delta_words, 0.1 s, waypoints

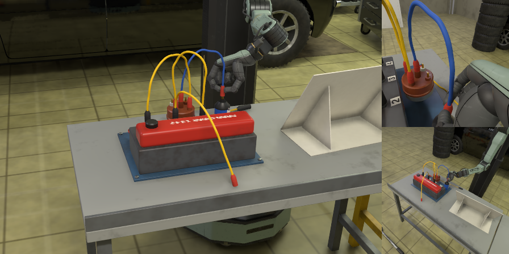R 113 699 1608, -24 86 -44, -88 0 48, 3, tips 23 40 128, 24 68 131, 8 54 76, -14 52 68. Base. Camera 843, 1 46 89, 100 -2 0

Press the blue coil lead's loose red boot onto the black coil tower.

R down 6 tipaway 0 close 2t500512495i502489494m500499501r500500500 B500500500
